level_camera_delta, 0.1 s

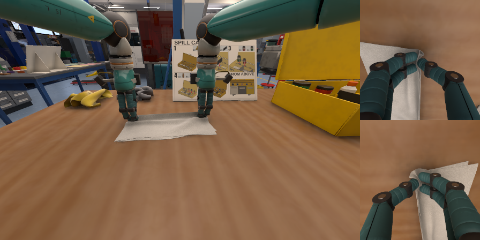R 79 191 388, 0 100 0, 7 0 -100, 0, tips 0 -9 145, 12 6 146, -12 6 146. L -162 191 369, 0 100 0, -8 0 100, 0, tips 0 4 144, 12 -12 146, -12 -12 146. Base. Head 0 30. Camera 1067, 0 50 87, 100 0 0

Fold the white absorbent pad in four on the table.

R501500507500500500536t500480501i500522501m500522501 L499499507500500500536t500525501i500484501m500484500 B500500500
